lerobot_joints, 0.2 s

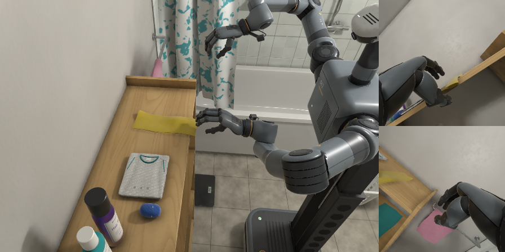R joints 76 105 -47 122 -96 51 -140, 532 -199 135, 41 8 -91, 89 16 42, 25, tips 17 26 124, 25 67 124, 6 68 124, -14 68 121. L joints 98 64 -123 135 -22 -94 130, 551 85 10, 87 -1 -49, -49 0 -87, 56, tips 17 -11 124, 27 -83 125, 6 -84 124, -16 -84 121. Torso joints 877. Camera 534 798 724, 7 -70 -71, -100 -10 0
{"right_j1.pos": 75.7, "right_j2.pos": 105.0, "right_j3.pos": -47.4, "right_j4.pos": 122.0, "right_j5.pos": -96.2, "right_j6.pos": 51.1, "right_j7.pos": -139.5, "right_grip.pos": 26, "right_thumb_x.pos": 16.6, "right_thumb_y.pos": 26.1, "right_thumb_z.pos": 123.7, "right_index_x.pos": 25.4, "right_index_y.pos": 67.4, "right_index_z.pos": 124.4, "right_middle_x.pos": 5.6, "right_middle_y.pos": 67.7, "right_middle_z.pos": 124.4, "right_ring_x.pos": -14.4, "right_ring_y.pos": 67.8, "right_ring_z.pos": 121.2, "left_j1.pos": 97.5, "left_j2.pos": 64.2, "left_j3.pos": -122.6, "left_j4.pos": 134.8, "left_j5.pos": -22.3, "left_j6.pos": -94.1, "left_j7.pos": 129.9, "left_grip.pos": 59, "left_thumb_x.pos": 16.5, "left_thumb_y.pos": -10.5, "left_thumb_z.pos": 123.5, "left_index_x.pos": 26.9, "left_index_y.pos": -83.0, "left_index_z.pos": 124.6, "left_middle_x.pos": 5.6, "left_middle_y.pos": -83.6, "left_middle_z.pos": 124.4, "left_ring_x.pos": -15.9, "left_ring_y.pos": -83.8, "left_ring_z.pos": 121.4, "t1.pos": 877.4}

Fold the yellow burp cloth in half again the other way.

{"right_j1.pos": 75.7, "right_j2.pos": 105.0, "right_j3.pos": -47.4, "right_j4.pos": 122.0, "right_j5.pos": -96.3, "right_j6.pos": 51.1, "right_j7.pos": -139.5, "right_grip.pos": 26, "right_thumb_x.pos": 16.1, "right_thumb_y.pos": 25.4, "right_thumb_z.pos": 124.1, "right_index_x.pos": 25.8, "right_index_y.pos": 67.4, "right_index_z.pos": 124.4, "right_middle_x.pos": 5.6, "right_middle_y.pos": 67.3, "right_middle_z.pos": 124.5, "right_ring_x.pos": -14.9, "right_ring_y.pos": 67.8, "right_ring_z.pos": 121.1, "left_j1.pos": 97.2, "left_j2.pos": 64.1, "left_j3.pos": -122.7, "left_j4.pos": 133.9, "left_j5.pos": -22.7, "left_j6.pos": -93.3, "left_j7.pos": 130.3, "left_grip.pos": 59, "left_thumb_x.pos": 16.6, "left_thumb_y.pos": -10.3, "left_thumb_z.pos": 123.5, "left_index_x.pos": 26.7, "left_index_y.pos": -83.2, "left_index_z.pos": 124.6, "left_middle_x.pos": 5.6, "left_middle_y.pos": -83.8, "left_middle_z.pos": 124.5, "left_ring_x.pos": -15.7, "left_ring_y.pos": -84.0, "left_ring_z.pos": 121.4, "t1.pos": 877.4}
